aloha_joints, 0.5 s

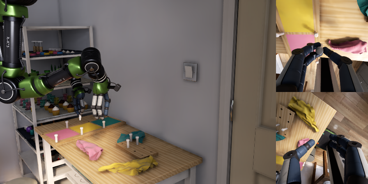R joints 46 -17 131 41 -103 113, 318 -365 1064, 0 0 -100, -82 -57 0, 38, tips 0 -28 145, 12 27 146, -12 27 147. L joints -7 -4 99 -140 88 -81, 433 105 944, 0 -1 -100, 2 -100 1, 0, tips 0 8 144, 12 -11 148, -12 -4 145. Torso joints 809. Base. Camera -204 -1303 1383, 59 78 -21, 80 -60 -3
[-0.122, -0.078, 1.736, -2.444, 1.544, -1.409, 0.00, 0.000, 0.008, 0.144, 0.012, -0.011, 0.148, -0.012, -0.004, 0.145, 0.802, -0.290, 2.285, 0.709, -1.793, 1.969, 0.30, 0.000, -0.028, 0.145, 0.012, 0.027, 0.146, -0.012, 0.027, 0.147, 0.809, 0.000, 0.000, 0.000]

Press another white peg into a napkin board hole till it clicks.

[0.140, -0.233, 1.837, -2.445, 1.646, -1.639, 0.00, 0.000, 0.002, 0.142, 0.012, -0.002, 0.144, -0.012, -0.002, 0.145, 0.801, -0.289, 2.285, 0.708, -1.793, 1.969, 0.30, 0.000, -0.028, 0.145, 0.012, 0.027, 0.146, -0.012, 0.026, 0.147, 0.809, 0.000, 0.000, 0.000]
